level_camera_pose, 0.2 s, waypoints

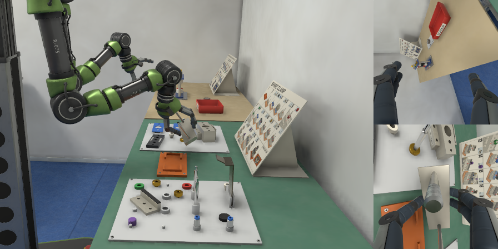R 8 378 1238, 55 78 30, 81 -58 4, 43, tips 0 -29 144, 12 32 146, -12 31 146. L -213 256 1801, 55 50 67, -32 87 -38, 126, tips 0 75 145, 12 -74 147, -12 -74 147. Base. Camera 1282, 1 28 96, 100 -4 0
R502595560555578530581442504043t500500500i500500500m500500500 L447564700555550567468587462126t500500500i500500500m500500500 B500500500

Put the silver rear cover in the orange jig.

R500596555557577530565436541028t500535484i500469490m500470490
